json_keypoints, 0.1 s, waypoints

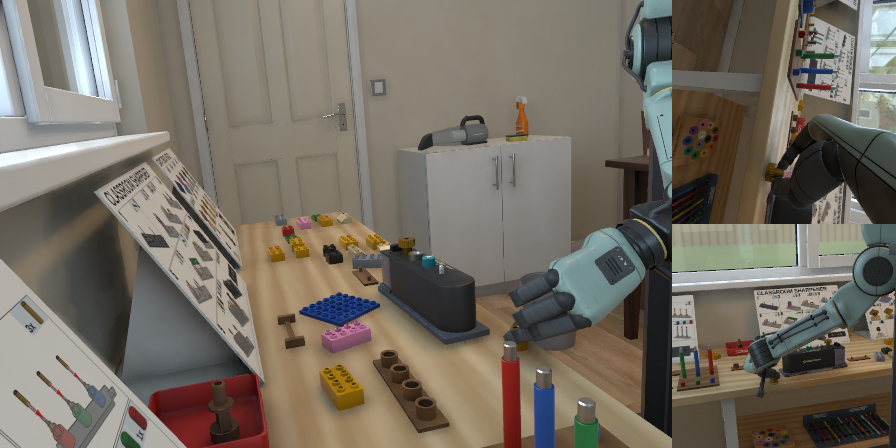R 478 71 26, 36 -74 -57, 91 41 4, 3, tips 20 39 148, 22 69 150, 8 53 85, -13 48 75. Base. Camera 955 542 325, -42 -88 -21, -89 45 -9
{"arm": {"points": [435.3, 159.0, 94.9, 468.0, 66.0, 25.6, 488.5, 75.3, 26.4], "thumb": [19.7, 39.4, 148.1], "index": [21.5, 69.4, 149.7], "middle": [8.2, 52.7, 84.9], "ring": [-13.3, 48.5, 75.3]}, "base": [0.0, 0.0, 0.000]}

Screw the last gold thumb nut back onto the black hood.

{"arm": {"points": [436.3, 159.1, 97.2, 470.2, 66.8, 27.6, 488.3, 75.1, 28.3], "thumb": [19.7, 42.3, 148.0], "index": [21.6, 67.0, 149.4], "middle": [8.2, 52.7, 81.9], "ring": [-13.3, 48.5, 73.3]}}
